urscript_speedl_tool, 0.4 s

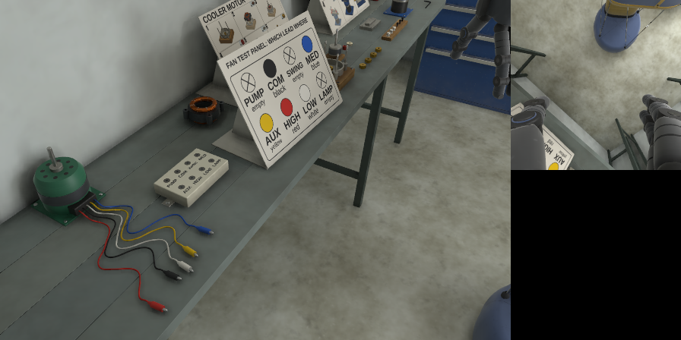R 487 439 882, 0 100 0, 21 0 -98, 152, tips 0 -92 177, 15 90 178, -15 90 178. Base. Camera 725, -1 63 77, 100 1 0

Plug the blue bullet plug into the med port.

speedl(in_tool([-0.002, 0.000, -0.001, 0.00, 0.00, 0.00]), a=5)
rq_move(0)
set_thumb([0.000, 0.000, 0.000])
set_index([0.000, 0.000, 0.000])
set_middle([0.000, 0.000, 0.000])
set_base([0.170, 0.284, -0.277])
